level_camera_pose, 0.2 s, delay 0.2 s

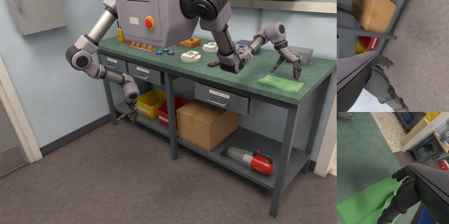R 554 558 1255, -22 97 -6, 93 19 -32, 96, tips 15 -12 123, 26 104 125, 5 106 126, -16 107 122, -39 99 105. L -307 791 1279, -68 73 -4, -51 -51 -69, 96, tips 15 12 123, 26 -105 124, 5 -106 125, -16 -106 122, -40 -102 103. Base. Camera 1486, -4 51 86, 100 8 0
R638640564478597494593519468096t500500500i500500500m500500500r500500500l500500500 L423698570432573496449449431096t500500500i500500500m500500500r500500500l500500500 B500500500

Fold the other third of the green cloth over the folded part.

R638640563490599497583506444096t500500501i500501500r500499500l499503498
